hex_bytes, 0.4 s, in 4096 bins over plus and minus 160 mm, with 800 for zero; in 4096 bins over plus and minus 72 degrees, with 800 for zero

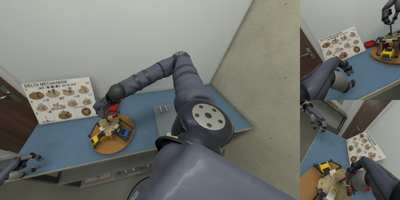R -255 463 331, -8 100 2, -96 -8 27, 1, tips 14 38 123, 24 54 125, 7 53 125, -10 43 56, -22 42 51. L -544 562 119, 27 88 38, 19 34 -92, 16, tips 15 -31 124, 24 -62 125, 6 -63 125, -10 -40 66, -21 -39 59. Base. Head -55 46. Camera 663, 0 72 70, 100 0 0

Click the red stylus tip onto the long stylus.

7FD7F5893800800800FFF8008008007FF7F37FD800800800800800800800800800800800800800800800D35800800800800800800800800800800800800800800800800800800800800
